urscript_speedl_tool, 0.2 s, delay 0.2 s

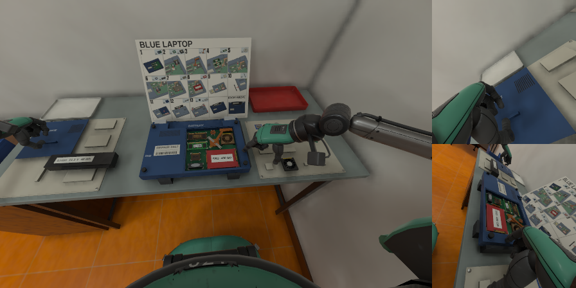R 148 414 265, -3 100 1, -91 -3 41, 62, tips 15 -5 124, 15 99 126, 6 43 75, -10 40 66, -21 39 60. L -616 444 345, 0 99 12, 19 11 -97, 10, tips 18 -28 107, 18 -64 108, 7 -43 74, -10 -40 66, -22 -40 59. Base. Head -6 46. Camera 454, 1 80 60, 100 -1 0

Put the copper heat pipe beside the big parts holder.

speedl(in_tool([0.000, 0.000, 0.000, 0.00, 0.00, 0.00]), a=5) # right
rq_move(101) # right
set_thumb([0.000, 0.000, 0.000]) # right
set_index([0.000, 0.000, 0.000]) # right
set_middle([0.000, 0.000, 0.000]) # right
set_ring([0.000, 0.000, 0.000]) # right
set_little([0.000, 0.000, 0.000]) # right
speedl(in_tool([0.157, 0.018, -0.095, -0.04, 0.03, 0.53]), a=5) # left
rq_move(230) # left
set_thumb([0.000, 0.000, 0.000]) # left
set_index([0.000, 0.000, 0.000]) # left
set_middle([0.000, 0.000, 0.000]) # left
set_ring([0.000, 0.000, 0.000]) # left
set_little([0.000, 0.000, 0.000]) # left
set_base([0.000, 0.000, 0.00])
set_head([0.00, 0.00])
